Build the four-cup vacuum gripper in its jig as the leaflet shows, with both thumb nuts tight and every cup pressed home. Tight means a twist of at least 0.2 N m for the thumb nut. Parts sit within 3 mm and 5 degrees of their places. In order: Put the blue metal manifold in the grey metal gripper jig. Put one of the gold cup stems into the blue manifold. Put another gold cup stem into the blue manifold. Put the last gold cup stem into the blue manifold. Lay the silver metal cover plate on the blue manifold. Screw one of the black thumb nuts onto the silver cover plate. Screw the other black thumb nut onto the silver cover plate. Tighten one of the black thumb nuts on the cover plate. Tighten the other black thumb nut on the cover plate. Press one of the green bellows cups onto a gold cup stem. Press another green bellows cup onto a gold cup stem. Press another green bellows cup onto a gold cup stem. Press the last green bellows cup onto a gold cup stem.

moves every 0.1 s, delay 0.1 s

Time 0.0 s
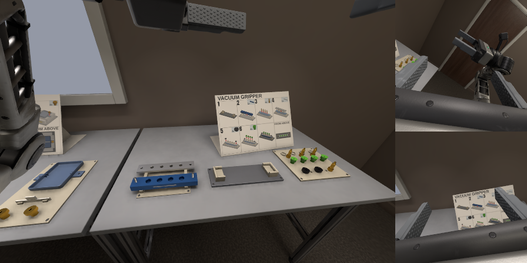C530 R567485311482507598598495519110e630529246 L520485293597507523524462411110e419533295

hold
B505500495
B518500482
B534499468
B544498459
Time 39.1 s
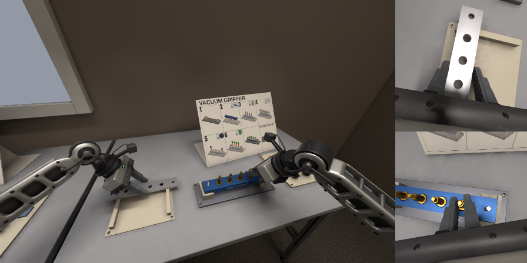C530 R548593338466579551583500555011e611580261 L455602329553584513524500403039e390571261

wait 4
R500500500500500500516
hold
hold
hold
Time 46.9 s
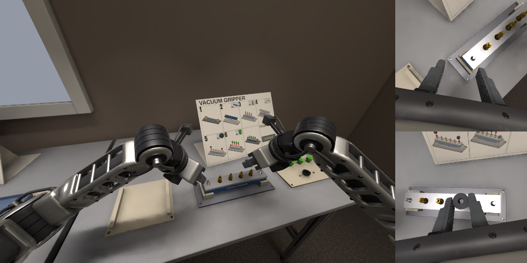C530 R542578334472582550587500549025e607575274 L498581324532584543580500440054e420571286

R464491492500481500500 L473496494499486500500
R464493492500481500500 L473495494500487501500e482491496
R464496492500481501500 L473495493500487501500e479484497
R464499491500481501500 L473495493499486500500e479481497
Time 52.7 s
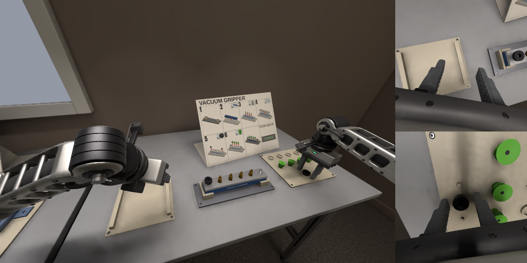C530 R612605347501600499463501593042e616557275 L472576318510585552598500481054e401558281

R500499500500500500460
R500499500500500500460
R500500500500500500460
R500500500
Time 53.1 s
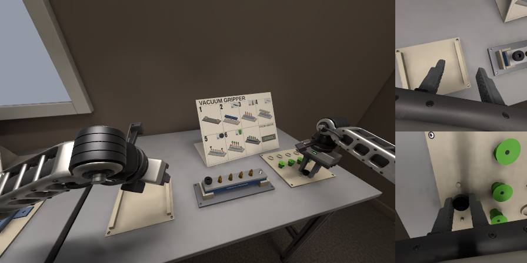C530 R612604347501600499463501593025e616557275 L472576318510585552598500481054e401558281

hold
hold
R499492499500498500500 L503501501499496499484e503494504
R496485499500496500500 L506502502498492498500e505489508
R490484499500492500500 L510502503496488497500e511487513
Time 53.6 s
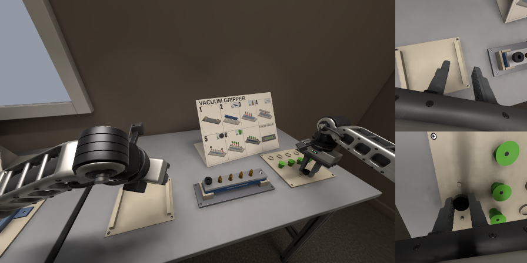C530 R612603346501600500462501592025e617557275 L473577318509585551599499485038e401558282

R484487498500487500500 L512503503495485497500e516487516
R480490497500484500500 L514503503494483497500e519487517
R479493496500483501500 L514503503494483496500e520487515
R479494496500483501500 L514503504494483496500e517487513
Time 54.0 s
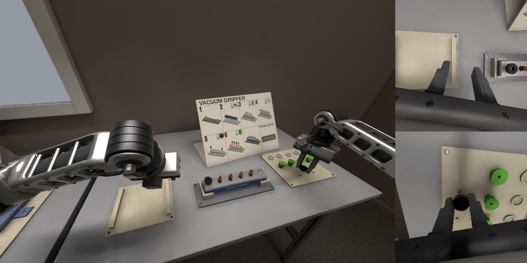C530 R605597345501600500445501583025e617555276 L478578319502589546600494507038e408552288

R479494497500483500500 L514503504494483496500e518487512
R479494497500483500500 L514503503494483496500e518486511
R479495497500483500500 L514503503494483496500e518486510
R479495497500483500500 L514503503495483496500e516488508
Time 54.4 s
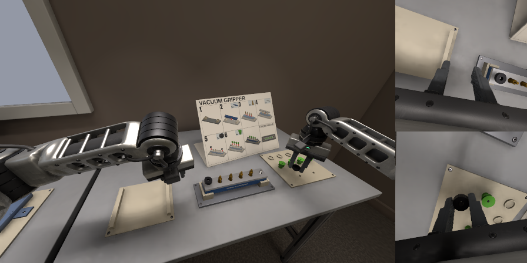C530 R596595344501600500425500566025e616555276 L484579321496593537594490533038e415546293

R479494496499482500500 L515503503495483496500e515489507
R478494496499482501500 L515503503494484496500e517488507
R478495497500483501500e498498506 L515504504494484496500e516487505
R479494497500483500500e498496506 L515503504495483496500e515487504
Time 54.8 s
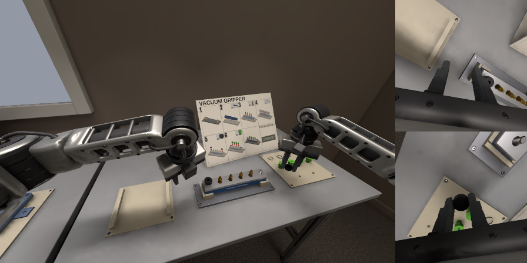C530 R586593343500600500410500544025e615556278 L491581322493596528582489556038e423541297

R480493497500483500500e498494505 L515502503495483496500e515488504
R479494497500483500500e497493506 L515502502494483496500e516495505
R479494497500483500500e496495507 L515503503494483496500
R479495496500483500500e496495507 L515504503494483496500
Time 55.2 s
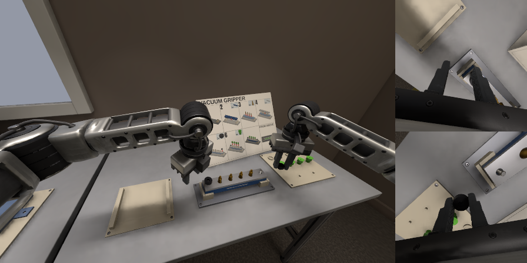C530 R577590341501600500402501520025e614553281 L497582324493598518564490576038e430537299

R479495496500483501500e496494507 L516503503495483496500
R479494497500483501500e495494508 L516502503495483495500
R479494497500483500500e494494509 L516503503494483495500
R479494497500483500500e494493509 L515503504494483496500
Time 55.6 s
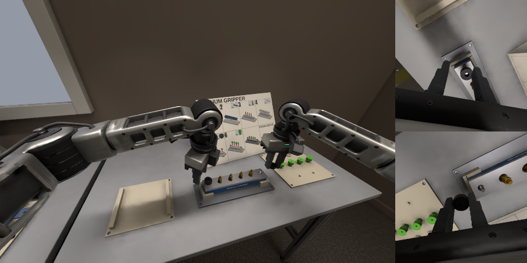C530 R568588340500600500400500495025e612551284 L504583325496600508542494591038e437539300

R480494497500484500500e494493509 L515502503495484497500
R484495497500487500500e495495507 L512502503496488497500
R489497498500491500500e496497505 L509502502497491497500
R495499499e498499502
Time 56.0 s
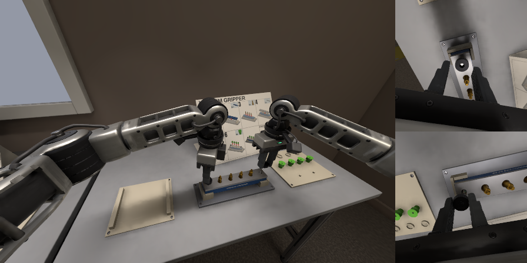C530 R561585339500600500404500473025e609548288 L510584326499600500522500598038e443541300

R499500500500499500500e499500501
R500500500e500500500 L500500500
Re500500500
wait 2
R500508500 L500508500
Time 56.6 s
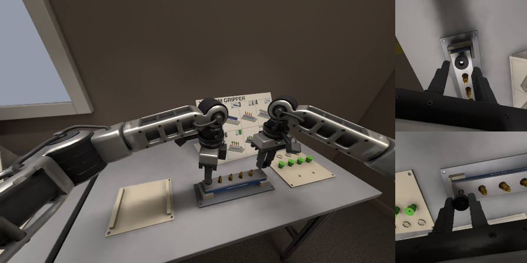C530 R560585338500600500404500471025e609548288 L510585326500600500519500598038e444541300

R500515500 L499515500
R500517500 L499518501
R500513500 L500515501
R500508500 L500510500
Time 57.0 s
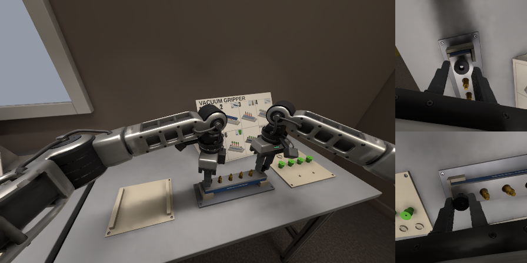C530 R560590338500600500404500471025e609550288 L510589326500600500520500598038e443543300

hold
hold
L500500501500500501462
hold
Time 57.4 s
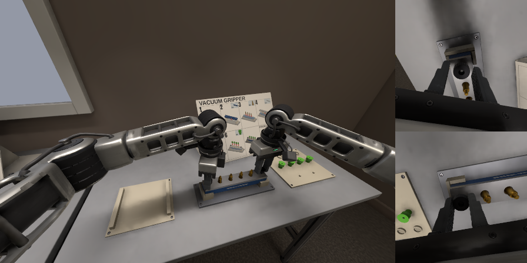C530 R560592339500600501404500471025e609550287 L510592326500600500519500598038e443545300

hold
hold
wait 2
R500501500500514500500 L500500500500514500500
R500501500500530500500 L500500500500530500500
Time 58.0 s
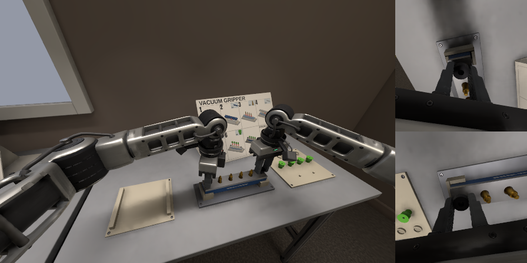C530 R560592339500600501404500471025e609550287 L510592327499600500519500598025e444545300

R500501500500543500500 L500500500500543500500
R500501500500551500500 L500500500500551500500
R500501500500555501500 L500500500500555500500
R500501500500556501500 L500500500500556500500
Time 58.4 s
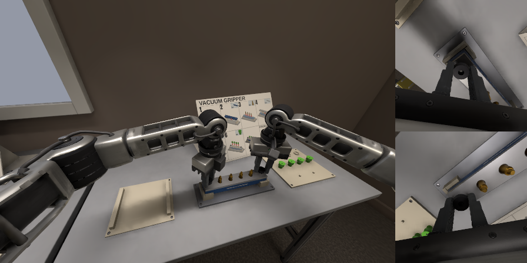C530 R560592339500600500404500528025e609551288 L510592327500600500570500571025e444543300

R500501500501557500500 L500500500500556500500
R500501500501557500500 L500500500500556500500
R500501500500556500500 L500500499500556500500
R500501500500556501500 L500500499500556500500
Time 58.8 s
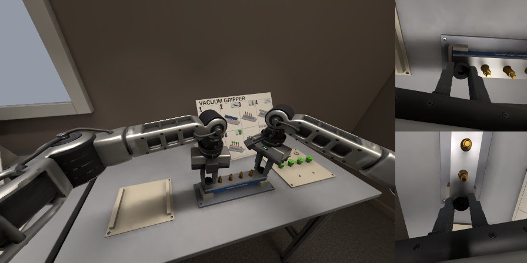C530 R560592339500600501457499590025e609553287 L510592327500600500600500497025e443542300

R500501500501556500500 L500500500500556500500
R500501500500556500500 L500500500500556500500
R500501500500556500500 L500500500500556500500
R500501500501556500500e501500499 L500500500500557500500
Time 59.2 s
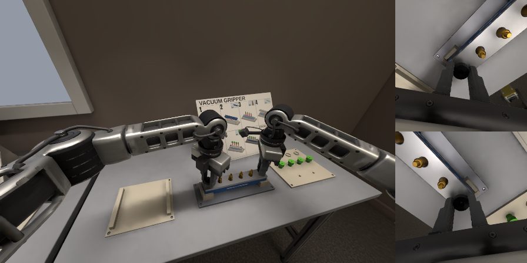C530 R560592339501600501537499593025e608554288 L510592327500600500565500424025e443540300

R500501500501556500500e503494499 L500500500500557500500
R500501500500556500500 L500500500500556500500
R500501500500556500500 L500500500500556500500
R500501500500557500500 L499500500500556500500
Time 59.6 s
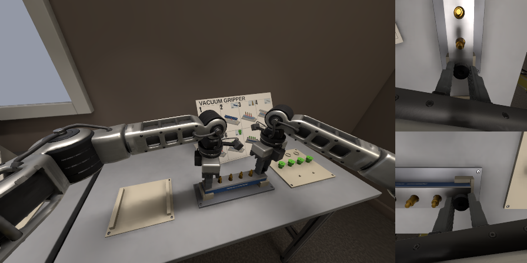C530 R560592339501600501593499536025e608553288 L510592326500600500487500401025e443540300

R500501500501557500500 L500500500500556500500
R500501500501556500500e502496500 L500500500500556500500
R500501500500556500500 L500500500500556500500
R500501500500556501500 L500500500500556500500
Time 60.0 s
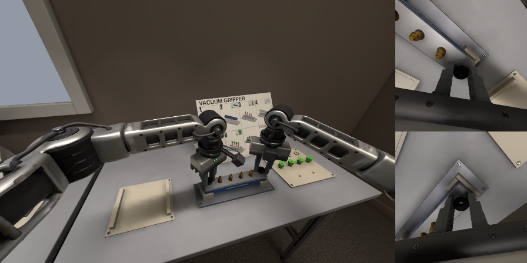C530 R560592339501600501589500455025e608554288 L510592326500600500418500442025e443539300

R500501500500556500500 L500500500500556500500
R500501500500556500500 L500500500501557500500
R500501500500556500500 L500500500501557500500
R500501500500555500500e500501499 L500500500500555500500
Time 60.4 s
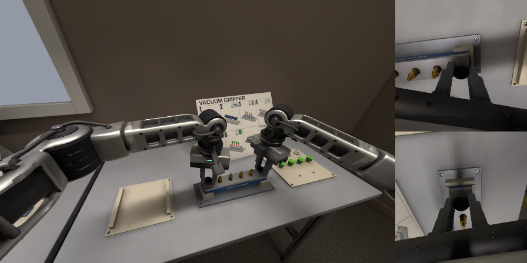C530 R560592339501600500527500404025e608555288 L510592326500600500402500521025e443538300

R500501500501548500500 L500500500500547500500
R500501500501537500510 L500500500500537500510
R500501500500521500508 L500500500500521500508
hold
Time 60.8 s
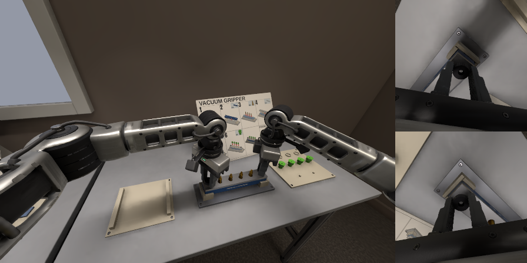C530 R560593339501600500459501409025e607556288 L510593326500600500439500579035e443538300

R500500500500501500500 L500500500500501500500
hold
hold
R500500500500480500500 L500500500500480500500
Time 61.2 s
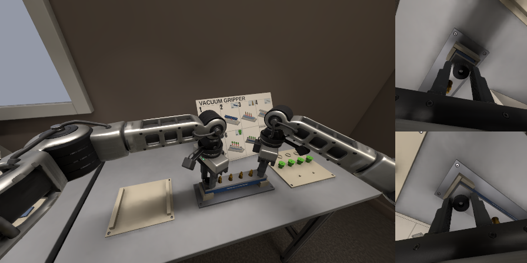C530 R560593338501600500453500412033e607556288 L510592326500600500444500583033e443538300

R500500500500460500500 L500500500500460500500
R500500500500450500500 L500500500500450500500
R500500501500446500500 L500500500500446500500
R500500501500444500500 L500500500500444500500
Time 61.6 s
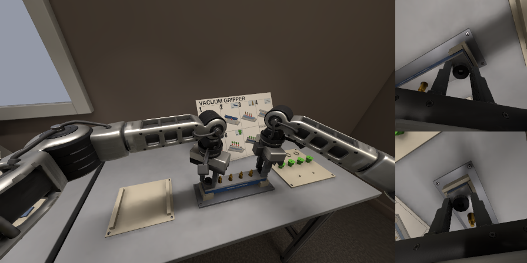C530 R560593339501600500509500400033e608555287 L510592326500600500408500539033e443538300

R500500500500444500500 L500500500500444500500e501505500
R500499500500444500500 L500500500500444500500
R500500500500444500500 L500500500500444500500
R500500500500444500500 L500500500500444500500
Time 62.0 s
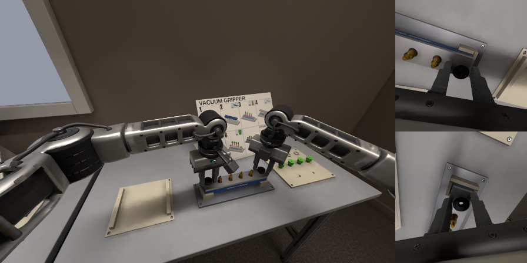C530 R560593339501600501579500439033e608553287 L510592326500600500409500458033e443539300

R500500500500444500500 L500500500500444499500
R500500500500444499500 L500500500500444499500
R500500500500444499500 L500500500500444500500
R500500500500444500500 L500500500500444500500
